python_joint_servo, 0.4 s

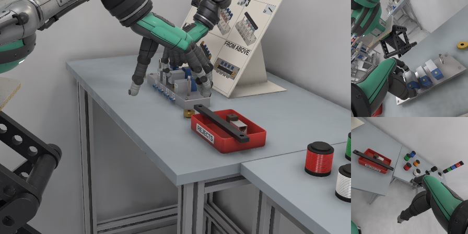R joints 86 73 -66 142 -115 80 -121, 410 -170 187, 0 0 -100, 99 17 0, 96, tips 15 -12 123, 21 106 124, 4 106 125, -13 107 122, -28 104 102. L joints 108 57 -115 82 124 -100 -134, 438 328 68, 0 0 -100, 91 42 0, 34, tips 16 -13 125, 16 -79 125, 6 -45 63, -10 -43 56, -22 -42 51. Torso joints 217. Camera 410 -1021 466, 1 93 -36, 100 -1 2
right.servo_j([1.501, 1.279, -1.148, 2.481, -1.999, 1.402, -2.115])
right.gripper.move(0.096)
right.move_thumb(0.015, -0.012, 0.123)
right.move_index(0.021, 0.106, 0.124)
right.move_middle(0.004, 0.106, 0.125)
right.move_ring(-0.013, 0.107, 0.122)
right.move_little(-0.028, 0.104, 0.102)
left.servo_j([1.890, 0.995, -2.007, 1.426, 2.170, -1.745, -2.342])
left.gripper.move(0.034)
left.move_thumb(0.016, -0.013, 0.125)
left.move_index(0.016, -0.079, 0.125)
left.move_middle(0.006, -0.045, 0.063)
left.move_ring(-0.010, -0.043, 0.056)
left.move_little(-0.022, -0.042, 0.051)
torso.move(0.217)

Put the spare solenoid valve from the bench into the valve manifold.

right.servo_j([1.499, 1.279, -1.149, 2.481, -2.000, 1.401, -2.114])
left.servo_j([1.900, 0.990, -2.033, 1.427, 2.179, -1.731, -2.350])
left.gripper.move(0.018)
left.move_thumb(0.017, -0.040, 0.119)
left.move_index(0.018, -0.052, 0.119)
left.move_middle(0.006, -0.044, 0.063)
left.move_ring(-0.010, -0.043, 0.055)
